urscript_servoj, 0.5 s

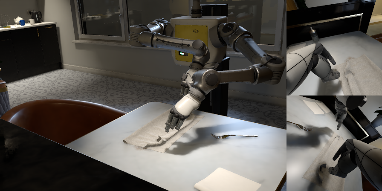R joints 97 4 -80 86 -124 92 -84, 494 213 89, 2 -11 -99, 100 8 2, 14, tips 15 29 134, 16 72 135, 7 47 80, -11 44 72. L joints 49 58 -46 94 61 -50 58, 767 284 88, 5 -45 -89, -100 -9 -1, 14, tips 15 -29 134, 16 -72 135, 7 -47 80, -11 -43 72. Torso joints 601. Camera 1631 878 588, -72 -61 -33, -62 78 -6
servoj([1.6987, 0.0727, -1.3950, 1.5003, -2.1597, 1.6046, -1.4719]) # right
rq_move(222) # right
set_thumb([0.015, 0.029, 0.134]) # right
set_index([0.016, 0.072, 0.135]) # right
set_middle([0.007, 0.047, 0.080]) # right
set_ring([-0.011, 0.044, 0.072]) # right
servoj([0.8567, 1.0163, -0.8115, 1.6373, 1.0644, -0.8700, 1.0066]) # left
rq_move(220) # left
set_thumb([0.015, -0.029, 0.134]) # left
set_index([0.016, -0.072, 0.135]) # left
set_middle([0.007, -0.047, 0.080]) # left
set_ring([-0.011, -0.043, 0.072]) # left
set_torso([0.601])

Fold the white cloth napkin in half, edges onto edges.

servoj([1.6882, 0.1144, -1.3756, 1.5467, -2.1579, 1.5822, -1.4515]) # right
set_index([0.016, 0.071, 0.135]) # right
set_middle([0.007, 0.047, 0.079]) # right
set_ring([-0.011, 0.043, 0.071]) # right
servoj([0.9091, 1.0116, -0.8500, 1.6543, 1.0006, -0.9652, 1.0255]) # left
set_thumb([0.015, -0.029, 0.133]) # left
set_ring([-0.011, -0.044, 0.071]) # left
